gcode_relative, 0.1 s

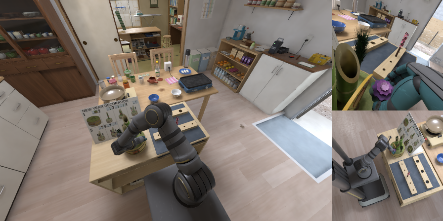R 429 167 133, 39 3 -92, 8 -100 0, 39, tips 12 12 104, 18 66 105, 3 62 105. Base. Camera 14 131 847, 63 -25 -73, -36 -93 0

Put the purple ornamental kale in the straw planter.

G91 G1 X0.1 Y0.3 Z-2.1 A0.0 B0.0 C0.0 S24.0
